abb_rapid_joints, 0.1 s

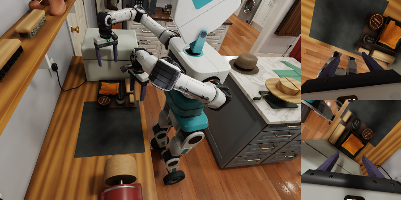R joints 119 56 -105 100 -73 96 -68, 449 -300 230, 0 0 -100, 94 35 0, 95. L joints 120 2 -106 105 117 -70 114, 320 -52 163, 0 0 -100, 35 -94 0, 90. Torso joints 399. Base. Camera 529 623 830, -29 -65 -71, -95 30 11
T_ROB_R: MoveAbsJ [119.0,56.3,-105.2,100.0,-72.7,96.2,-67.9], vmax, fine, tool0;
T_ROB_R: g_MoveTo 94.7;
T_ROB_L: MoveAbsJ [120.1,2.2,-105.8,105.0,117.2,-70.1,114.2], vmax, fine, tool0;
T_ROB_L: g_MoveTo 90.4;
Set_torso [399.2];
Set_base [0.0,0.0,0.0];

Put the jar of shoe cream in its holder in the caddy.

Stop;
